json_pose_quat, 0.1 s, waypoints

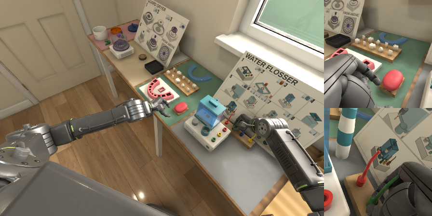R 596 -149 35, -9 27 -96, 99 12 -5, 3, tips 13 28 104, 14 50 106, 5 37 56, -8 34 51, -18 33 46. L 520 156 110, 23 -60 -77, -93 -36 1, 24, tips 13 -14 104, 13 -64 105, 5 -37 62, -8 -34 56, -18 -33 50. Base. Camera 123 28 684, 56 22 -80, 37 -93 0
{"right": {"position": [0.596, -0.149, 0.035], "rotation": [0.121, -0.658, -0.740, -0.072], "gripper": 0.003, "thumb": [0.013, 0.028, 0.104], "index": [0.014, 0.050, 0.106], "middle": [0.005, 0.037, 0.056], "ring": [-0.008, 0.034, 0.051], "little": [-0.018, 0.033, 0.046]}, "left": {"position": [0.520, 0.156, 0.110], "rotation": [0.194, 0.777, -0.529, 0.279], "gripper": 0.024, "thumb": [0.013, -0.014, 0.104], "index": [0.013, -0.064, 0.105], "middle": [0.005, -0.037, 0.062], "ring": [-0.008, -0.034, 0.056], "little": [-0.018, -0.033, 0.050]}, "base": [0.000, 0.000, 0.000]}

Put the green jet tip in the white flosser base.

{"right": {"position": [0.596, -0.149, 0.064], "rotation": [0.123, -0.659, -0.738, -0.076], "gripper": 0.000, "thumb": [0.014, 0.040, 0.100], "index": [0.015, 0.039, 0.101], "middle": [0.005, 0.037, 0.053], "ring": [-0.008, 0.035, 0.048], "little": [-0.018, 0.034, 0.044]}, "left": {"position": [0.521, 0.156, 0.110], "rotation": [0.194, 0.776, -0.532, 0.279], "thumb": [0.014, -0.013, 0.104], "middle": [0.005, -0.037, 0.061], "ring": [-0.008, -0.034, 0.055], "little": [-0.017, -0.033, 0.050]}}
